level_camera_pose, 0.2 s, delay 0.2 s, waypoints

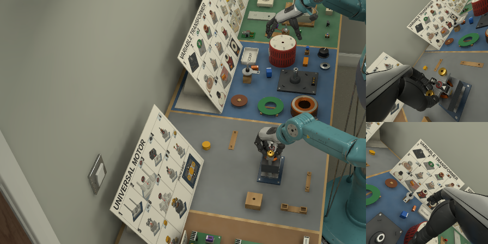R 271 1231 1596, 0 100 0, -97 0 26, 96, tips 15 -12 123, 21 106 124, 4 106 125. L 159 1296 1076, 0 100 -1, 79 -1 -62, 18, tips 23 -29 124, 24 -62 125, 6 -63 125. Base. Camera 2280, -7 72 69, 100 10 0
R568808649500600500403500526096t500500500i500500500m500500500 L540824519500600499579499438018t500500500i500500500m500500500 B500500500

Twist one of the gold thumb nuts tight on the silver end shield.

L540824519500600499579499439032t493506500i500492501m501493500
